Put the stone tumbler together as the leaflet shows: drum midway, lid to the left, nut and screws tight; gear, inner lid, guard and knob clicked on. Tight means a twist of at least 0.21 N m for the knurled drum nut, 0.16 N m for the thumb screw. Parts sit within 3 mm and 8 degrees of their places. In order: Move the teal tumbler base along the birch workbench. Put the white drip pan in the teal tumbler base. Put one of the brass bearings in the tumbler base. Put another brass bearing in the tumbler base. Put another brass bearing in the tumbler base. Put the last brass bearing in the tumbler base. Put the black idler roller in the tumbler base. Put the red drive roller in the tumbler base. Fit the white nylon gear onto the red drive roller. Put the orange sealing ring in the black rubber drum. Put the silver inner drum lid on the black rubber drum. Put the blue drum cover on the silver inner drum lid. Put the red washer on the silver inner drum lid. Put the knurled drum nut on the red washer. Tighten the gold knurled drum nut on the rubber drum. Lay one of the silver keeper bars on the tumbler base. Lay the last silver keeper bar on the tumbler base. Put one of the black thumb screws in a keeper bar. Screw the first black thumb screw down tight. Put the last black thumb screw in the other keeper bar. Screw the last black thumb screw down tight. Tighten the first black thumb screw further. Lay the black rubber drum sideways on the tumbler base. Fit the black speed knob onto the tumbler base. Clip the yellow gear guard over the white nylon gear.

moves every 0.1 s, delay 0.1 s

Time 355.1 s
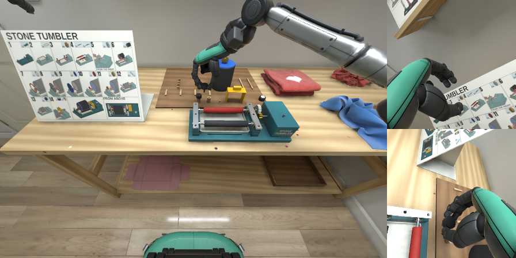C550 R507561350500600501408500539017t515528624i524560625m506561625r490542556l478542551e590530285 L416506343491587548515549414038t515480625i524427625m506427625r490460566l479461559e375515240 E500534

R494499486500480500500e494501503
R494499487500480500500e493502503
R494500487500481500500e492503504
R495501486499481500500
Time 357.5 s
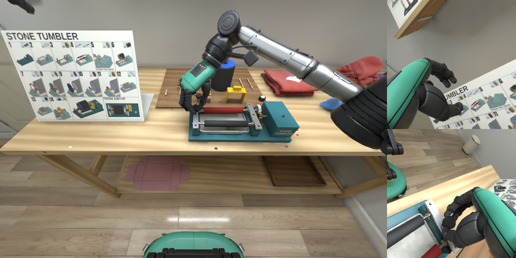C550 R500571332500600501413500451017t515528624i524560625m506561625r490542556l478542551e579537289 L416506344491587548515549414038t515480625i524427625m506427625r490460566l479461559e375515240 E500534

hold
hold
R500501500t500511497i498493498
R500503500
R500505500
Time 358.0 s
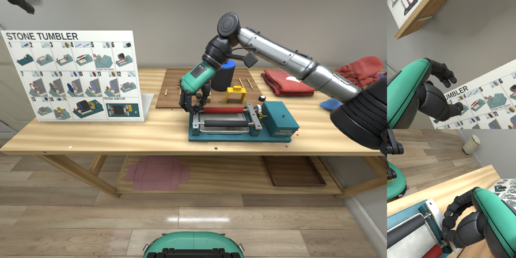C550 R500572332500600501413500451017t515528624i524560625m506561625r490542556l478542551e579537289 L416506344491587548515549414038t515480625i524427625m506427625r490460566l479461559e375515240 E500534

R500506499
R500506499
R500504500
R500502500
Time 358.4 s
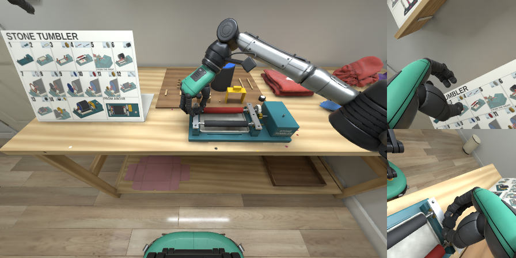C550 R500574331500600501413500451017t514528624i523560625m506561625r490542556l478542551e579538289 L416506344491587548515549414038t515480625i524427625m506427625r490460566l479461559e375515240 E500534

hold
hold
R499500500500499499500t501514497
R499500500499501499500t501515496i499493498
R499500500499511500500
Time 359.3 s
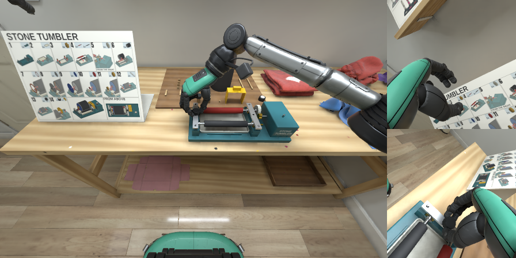C550 R500574332501600500400501499017t513528624i523559625m506561625r490542556l478542551e589537285 L416506344491587548514549414038t515480625i524427625m506427625r490460566l479461559e375516240 E500534

R499500499501553501500e525485486
R499500499500552501500
R499501498500552500500t505515496m500494498e503495498
R500501498500553500500
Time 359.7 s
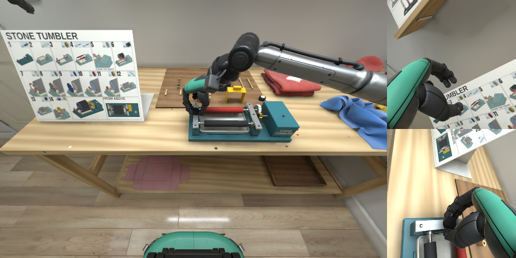C550 R500574332500600500420500560017t512529624i523559625m506562625r490542556l478542551e596533281 L416506343491587548515549414038t515480625i524427625m506427625r490460566l479461559e375515240 E500534

R499501498500556500500
R499501498500559500500
R499501498500560499500e458490522
R499501498500560499500t506513497i498491497m500492497
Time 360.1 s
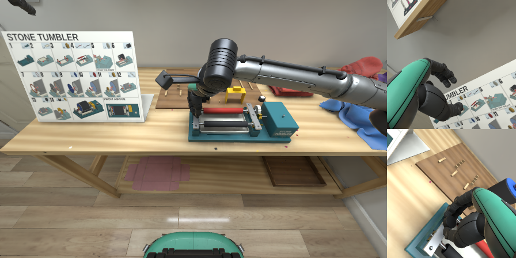C550 R500574332499600500496500600017t512530624i524560626m506563625r490542556l478542551e585531287 L416506344491587548515549414038t515480625i524427625m506427625r490460566l479461559e375516240 E500534

R499501499499560499500e446485519
R501501499499556499500e449477513
R501501498499544498500e458473507
R500501497499524498500t502506499i499496499m500495499e476474501
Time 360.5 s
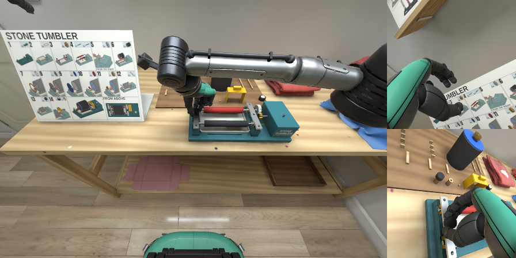C550 R500574332499600501560500580016t515531624i523560625m507564625r490542556l478542551e571526292 L416506343491587548515549414038t515480625i524427625m506427625r490460566l479461559e375515240 E500534

R500501497499499499500t499501500i500499500m500499500e496477497
R500501497499474499500t498499500i500500499m500501500e519482493
R500501497499455499500t499498500i500501500m500502500
R500501498499444499500t499497500i499501500m500502500
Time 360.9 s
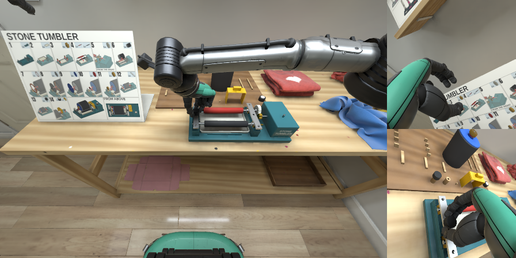C550 R500574332500600501552499586020t515529624i524562626m507565626r490542556l478542551e568517291 L416506344491587548515549414038t515480625i524427625m506427625r490460566l479461559e375516240 E500534

R500501498499440500500t499497500i500501500m500502500
R499501498499440500500t500496500i500507499m500504499r500498502l500499501
R500501499500441500500i500508499r500498506l500500503
R501501500500443500500l500499504e531512484
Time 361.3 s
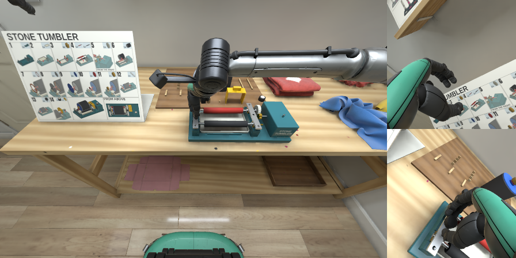C550 R499574331500600500474500596027t515526624i523567625m506568625r490541557l478541552e587519285 L416506344491587548514549414038t515480625i524427625m506427625r490460566l479461559e375516240 E500534

R502500501500446500500i500501500l501497504
R501500501500448500500r500500502l501498504
R501500501500449501500t500502500i501500500m500499500r500500504l501499504
R501499501500450501500t501507499i500499500m500497500r500500502l501501501
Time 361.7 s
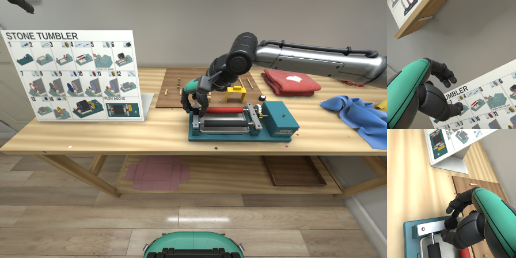C550 R500574331501600500411501545030t515525624i524570625m506570625r490540564l479539558e596526281 L416506343491587548515549414038t515480625i524427625m506427625r490460566l479461559e375515240 E500534

R501499501500448501500t501512498i500496500m500495499r500501498l501501498
R500499501500444500500t500497500i500499500m500501500r500500501l500500501
R499499501500447501500t499496501i500497501m500497501
R498499500500456501500i500496501m500497501
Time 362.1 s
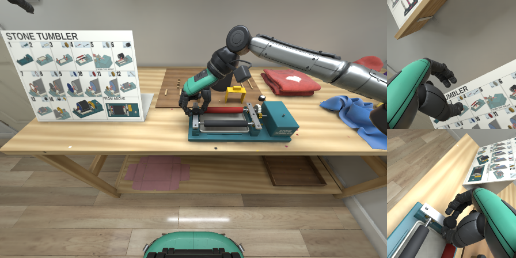C550 R500574332500600501403501474027t516526624i524568625m506567625r490540565l479539559e586533287 L416506343491587548514549414038t515480625i524427625m506427625r490460566l479461559e375515240 E500534

Ri500495500m500496500
R500499499500504500500i500493500m500495500e502497499
R501499500500529500500i500493500m500495500e523494490
R501499500500547500500i500493500m500495500
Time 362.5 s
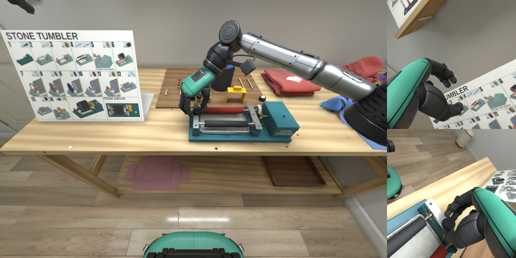C550 R500574331500600501406500465023t515524625i524561626m506562625r490540566l478539559e582535288 L416506344491587548515549414038t515480625i524427625m506427625r490460566l479461559e375516240 E500534

R500501499499554500500i500496500m500495500
R500500500500553501500t500506499i499496499m500498499e528481483
R501500500500551501500t500512497i499495497m500495497r500500498l500500498
R501500499500550501500t501516496i498493497m499492496r500500497l501500497
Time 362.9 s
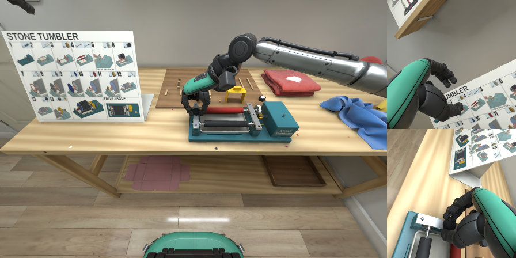C550 R500574331501600500410501543018t515527624i524557626m507561626r490540565l478539559e596527281 L416506344491587548515549414038t515480625i524427625m506427625r490460566l479461559e375515240 E500534

R501500499500550500500m499491496
R501500500500552499500t503513497r500500497l501501497
R503501502500555499500t503513497r500500497
R504501503501559499500l500501498
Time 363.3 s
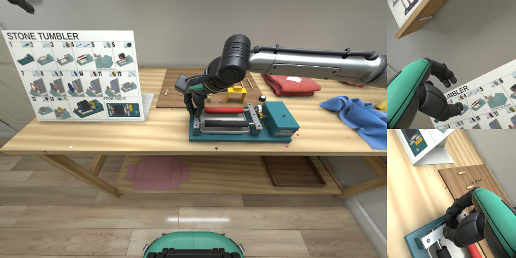C550 R499574331499600499459500591010t515534623i522551624m508566627r490540561l479540555e592521283 L416506343491587548515549414038t515480625i524427625m506427625r490460566l479461559e375515240 E500534

R507502503500561499500t501509497i500498499m498485494r500501497l500500498
R509502503500562498500i500498499l500500498
R511502501499562498500t500504499r500501497l500501498e450495516
R512501499499556497500i500497499l500501498e453486510
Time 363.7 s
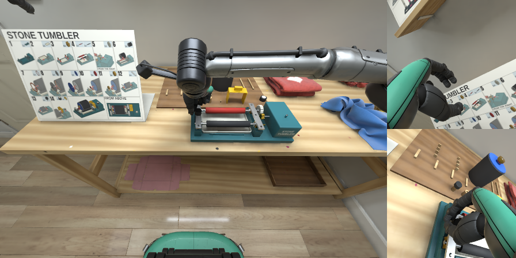C550 R498574332498600501529500596000t516540621i522551623m509561626r490541559l478540553e580520288 L416506343491587548515549414038t515480625i524427625m506427625r490460566l479461559e376515240 E500534

R510501496499544497500m498489496e462485505
R505501495499520498500t499501500i500499500m498491497l501500500e480484500
R502501495499494498500t497494501i501507501m499499498r500500502l501498502e501484496
R502501495499470499500t496486503i502515502m499507500r500499507l501498506e523486492
